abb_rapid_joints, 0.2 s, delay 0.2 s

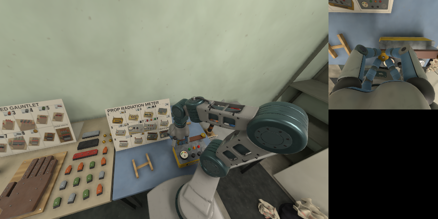R joints 52 -82 -20 140 0 60 164, 343 -24 143, 0 0 -100, -69 -73 0, 23, tips 0 -21 157, 21 0 157, 0 21 157, -21 0 157. Torso joints 591. Base. Camera 21 142 725, 71 -19 -68, -25 -97 0
MoveAbsJ [51.7,-82.1,-20.2,140.3,-0.3,60.0,164.1], vmax, fine, tool0;
g_MoveTo 22.8;
Set_thumb [0.0,-20.8,156.9];
Set_index [21.3,0.0,156.8];
Set_middle [0.0,21.0,157.0];
Set_ring [-20.7,0.0,157.1];
Set_torso [591.5];
Set_base [0.0,0.0,0.0];

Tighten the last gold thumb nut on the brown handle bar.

MoveAbsJ [52.0,-82.3,-20.3,139.5,-0.3,60.9,146.1], vmax, fine, tool0;
g_MoveTo 30.7;
Set_thumb [0.0,-25.7,157.2];
Set_index [26.3,0.0,157.1];
Set_middle [0.0,25.9,157.2];
Set_ring [-25.5,0.0,157.5];
Set_base [0.0,0.1,0.0];
